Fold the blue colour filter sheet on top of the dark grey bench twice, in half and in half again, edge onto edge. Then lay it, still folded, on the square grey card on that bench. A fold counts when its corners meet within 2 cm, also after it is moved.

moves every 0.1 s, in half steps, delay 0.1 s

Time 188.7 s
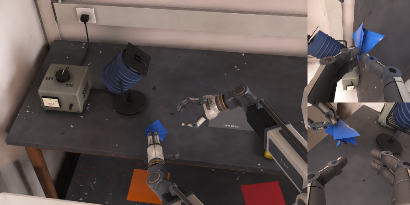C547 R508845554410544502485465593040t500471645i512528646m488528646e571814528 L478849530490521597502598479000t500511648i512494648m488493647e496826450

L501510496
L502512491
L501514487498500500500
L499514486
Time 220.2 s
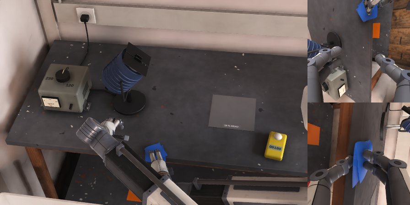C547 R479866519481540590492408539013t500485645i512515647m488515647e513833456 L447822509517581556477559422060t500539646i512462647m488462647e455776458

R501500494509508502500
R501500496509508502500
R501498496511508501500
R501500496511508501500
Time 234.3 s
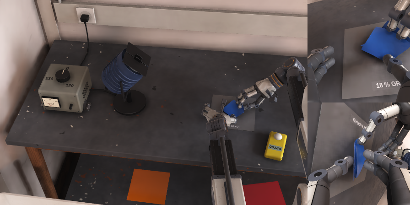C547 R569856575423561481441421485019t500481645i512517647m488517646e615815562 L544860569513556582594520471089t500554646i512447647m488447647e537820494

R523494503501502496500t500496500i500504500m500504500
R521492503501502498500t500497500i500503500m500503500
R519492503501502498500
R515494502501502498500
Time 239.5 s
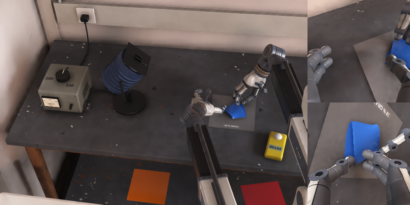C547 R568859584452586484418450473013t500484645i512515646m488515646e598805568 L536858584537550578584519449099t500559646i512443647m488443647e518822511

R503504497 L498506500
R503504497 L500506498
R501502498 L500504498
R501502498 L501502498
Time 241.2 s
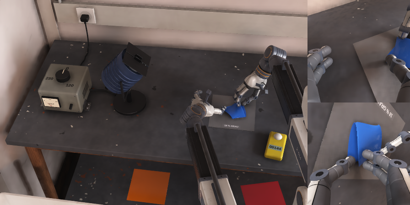C547 R569860584452586484418450473012t500485645i512515646m488515646e599806568 L536861585537550578584519449099t500559646i512443647m488443647e518824513

L505496505
Rt500493502 L505496503
L505496503
Rt500492502 L505496503
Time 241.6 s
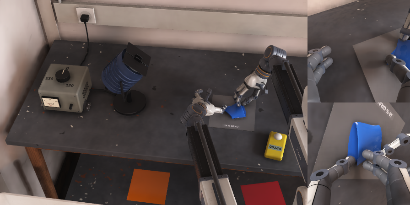C547 R569860584452586484418450473012t500485645i512515646m488515646e599806568 L537861586537550578584519449099t500559646i512443647m488443647e519824514

hold
L502498501
L500498500
hold
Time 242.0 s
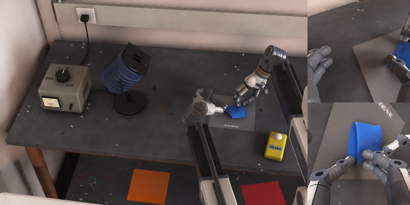C547 R569860584452586484418450473013t500485645i512515646m488515646e599806568 L538861587537550578584519449099t500559646i512443647m488443647e519824515

hold
L500494498
L500492498
L499490494
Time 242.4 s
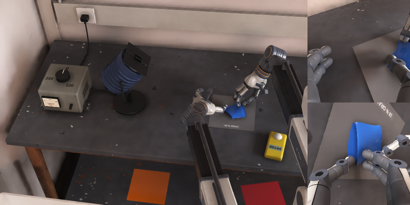C547 R569860584452586484418450473013t500485645i512515646m488515646e599806568 L538860587537550578584519449099t500559646i512443647m488443647e519824515

L498488492
Rt500492503 L496490491
L493494489
L493500489
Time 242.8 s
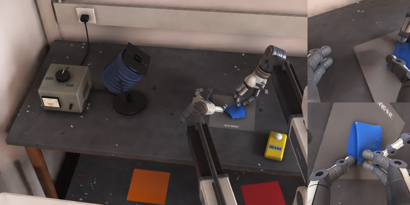C547 R569860584452586484418450473013t500485645i512515646m488515646e599806568 L537859586537550578584519449099t500559646i512443647m488443647e519823513

L496506493
Rt500491502 L497508495
L499506496
L500504498
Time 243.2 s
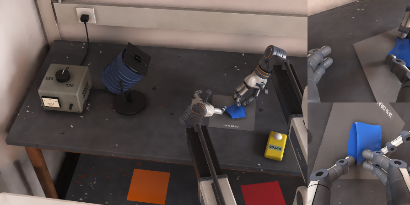C547 R569860584452586484418450473013t500484645i512515646m488515646e599806568 L536861585537550578584519449099t500559646i512443647m488443647e518824512

L500502498
hold
L500500498
Rt500492503
hold
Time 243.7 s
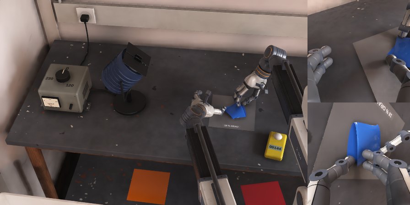C547 R569860584452586484418450473013t500484645i512515646m488515646e599806568 L536861585537550578584519449099t500559646i512443647m488443647e518825512

hold
L500500500
Lt500500499
L502500501
L503500503
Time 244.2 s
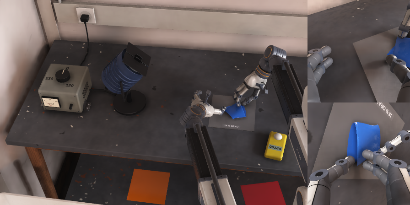C547 R569860584452586484418450473013t500484646i512515646m488515646e599806568 L536861585537550578584518449099t500559645i512443647m488443647e518825513

Rt500493502 L503500505t500499500
L505500505
L505498505t500499501
L505498505
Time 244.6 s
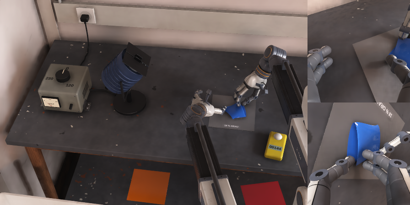C547 R569860584452586484418450473013t500484645i512515646m488515646e599806568 L537861586537550578584518448099t500559645i512443647m488443647e519825514

L504498507
L503500505
Rt500493502 L503500503
hold
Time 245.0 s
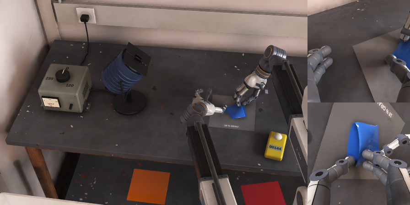C547 R569860584452586484418450473013t500484645i512515646m488515646e599806568 L537861587537550578584518448099t500559645i512443647m488443647e519825515

L502500501
hold
hold
hold
L502498500
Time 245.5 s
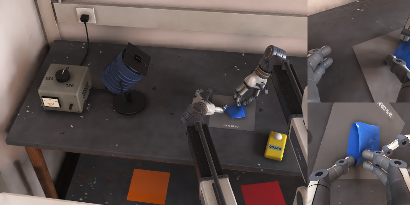C547 R569860584452586484418450473013t500484645i512515646m488515646e599806568 L538861587537550578584518448099t500559645i512443647m488443647e519825515

Rt500494501 L502494500
L502490500
Rt500494502 L501484498
L499480494500498500500
L498478490500496500500
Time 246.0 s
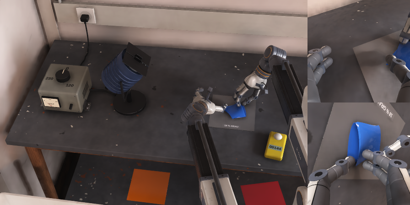C547 R569860584452586484418450473013t500485645i512515646m488515646e599806568 L538859587537550578584519449098t500558646i512443647m488443647e520823514

L498480484
L499484480500496500500
L498488476500494500500
L499490478
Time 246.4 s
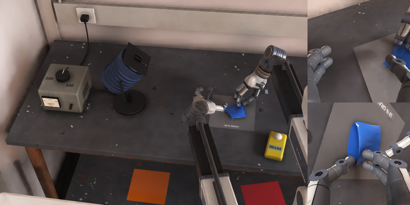C547 R569860584452586484418450473013t500485645i512515646m488515646e599806568 L537856583534550579586519452098t500558646i512443647m488443647e521820510

L500494482500496500500
L499496488
hold
hold
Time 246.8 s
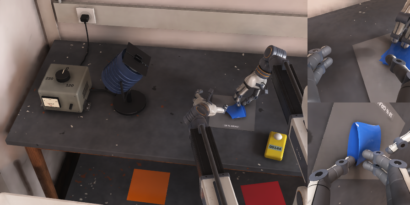C547 R569860584452586484418450473013t500485645i512515646m488515646e599806568 L537855581533550580586519453098t500558646i512443647m488443647e521819507

hold
L500498500
L499500504502502500500
Rt500494503 L499504506502504500500
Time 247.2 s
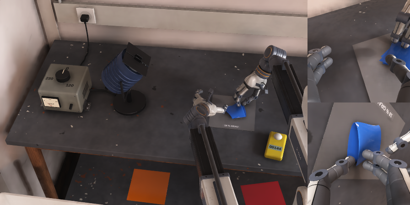C547 R569860584452586484418450473013t500485645i512515646m488515646e599806568 L537856582533550580586519453098t500558646i512443647m488443647e521820508

L500508508500506500500
L500510508500506500500
L499510506500504500500
L499512502
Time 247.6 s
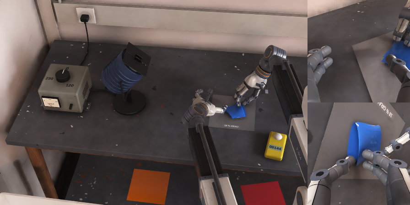C547 R569860584452587484418450473012t500485646i512515646m488515646e599806568 L537858583536550579584519450098t500558646i512443647m488443647e519822511

L500512500500502500500
L500510500
L500508500
L500504498
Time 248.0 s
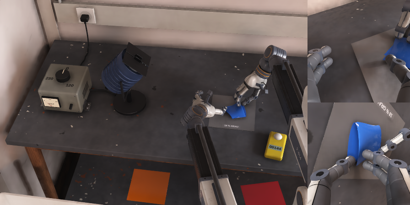C547 R569860584452587484418450473012t500485646i512515646m488515646e599806568 L537861584537550579584519449098t500558646i512443647m488443647e519824511

Rt500494501 L500502498
Lt500501500
hold
Rt500494502
L500500500
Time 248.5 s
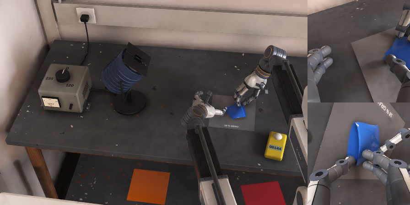C547 R569860584452587484418450473013t500485645i512515646m488515646e599806568 L537861584537550578584518449099t500559646i512443647m488443647e519825511

L500500502
L503500503
Rt500494502 L503500503500500502500
L505500505
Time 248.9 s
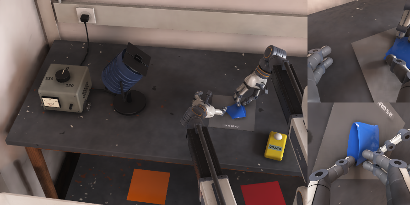C547 R569860584452587484418450473013t500485645i512515646m488515646e599806568 L537861584537550578584518449099t500559646i512443647m488443647e519825512

L505500505
L505500505
L503500505
L503500505
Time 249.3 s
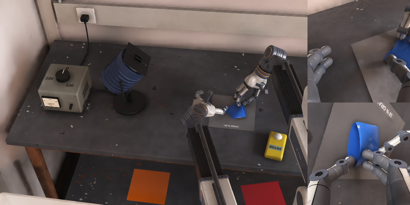C547 R569860584452587484418450473013t500485645i512515646m488515646e599806568 L538861585537550578584518449099t500559646i512443647m488443647e519824513

hold
L504500501
hold
hold
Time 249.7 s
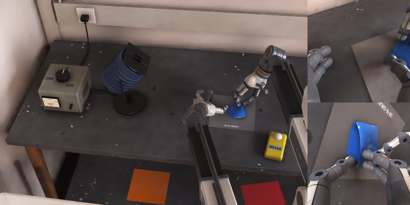C547 R569860584452587484418450473013t500485645i512515646m488515646e599806568 L538861586537550578584518449099t500559646i512443647m488443647e520824514

hold
L502498500
L502494500t500499500
L502490500
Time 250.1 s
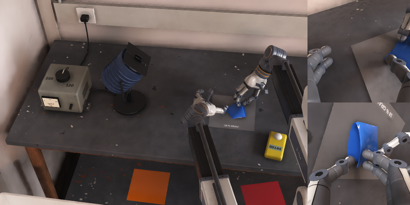C547 R569860584452586484418450473013t500485645i512515646m488515646e599806568 L538861586537550578584519449099t500559646i512443647m488443647e520824514

L500486498
L499480494
L498478492500498500500
L499480486500496500500
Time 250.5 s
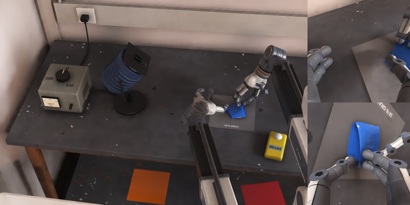C547 R569860584452586484418450473013t500485645i512515646m488515646e599806568 L538858585536550579584519449099t500559645i512443647m488443647e520822513

L500482482500496500500
L499486478500496500500
L499488478500494500500
L499490478500494500500
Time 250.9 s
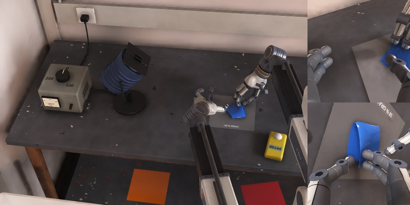C547 R569860584452586484418450473013t500485645i512515646m488515646e599806568 L538855582533550580586519452099t500559645i512443647m488443647e521819508

L499492478500496500500
L498494484500496500500
L499496488
hold
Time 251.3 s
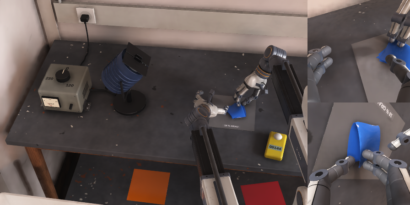C547 R569860584452586484418450473013t500485645i512515646m488515646e599806568 L538854578531550581587519455099t500559645i512443647m488443647e522818504

hold
hold
Rt500494503
hold
L500498502
